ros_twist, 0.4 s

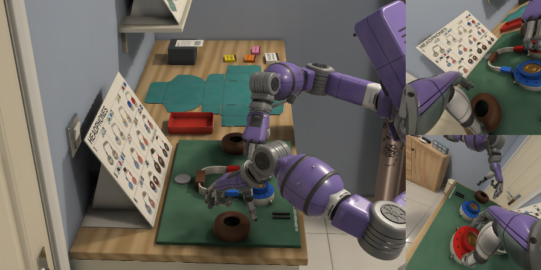R 516 -58 59, -1 1 -100, 28 96 1, 65, tips 15 7 124, 24 87 126, 7 86 125, -10 40 66. L 584 216 80, 3 -1 -100, -89 45 -3, 96, tips 15 12 123, 23 -104 125, 7 -106 125, -10 -41 66. Base. Camera 537 1467 988, 8 -87 -48, -100 -8 -3

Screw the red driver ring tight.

right_twist: {linear: {x: 0.003, y: 0.003, z: 0.001}, angular: {x: 0.01, y: -0.01, z: 0.70}}
right_gripper: {position: 0.065}
right_thumb: {thumb_x: 0.000, thumb_y: 0.000, thumb_z: 0.000}
right_index: {index_x: 0.000, index_y: 0.000, index_z: 0.000}
right_middle: {middle_x: 0.000, middle_y: 0.000, middle_z: 0.000}
right_ring: {ring_x: 0.000, ring_y: 0.000, ring_z: 0.000}
left_twist: {linear: {x: 0.000, y: 0.000, z: 0.000}, angular: {x: 0.00, y: 0.00, z: 0.00}}
left_gripper: {position: 0.096}
left_thumb: {thumb_x: 0.000, thumb_y: 0.000, thumb_z: 0.000}
left_index: {index_x: 0.000, index_y: 0.000, index_z: 0.000}
left_middle: {middle_x: 0.000, middle_y: 0.000, middle_z: 0.000}
left_ring: {ring_x: 0.000, ring_y: 0.000, ring_z: 0.000}
cmd_vel: {linear: {x: 0.000, y: 0.000}, angular: {z: 0.000}}
